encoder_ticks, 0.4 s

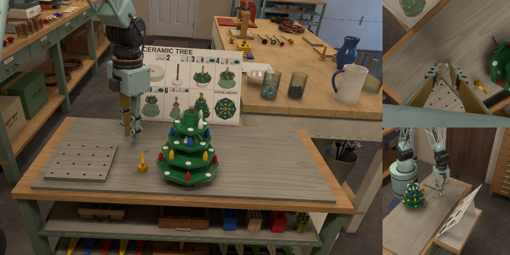R joints 22 20 123 0 37 24, 566 -220 63, 0 0 -100, -72 -70 0, 28. Torso joints 5. Camera -282 -390 613, 85 -3 -52, 0 -100 6
2302,2272,3452,2047,2469,2316,28,5

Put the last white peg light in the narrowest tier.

2301,2279,3459,2047,2454,2317,9,5
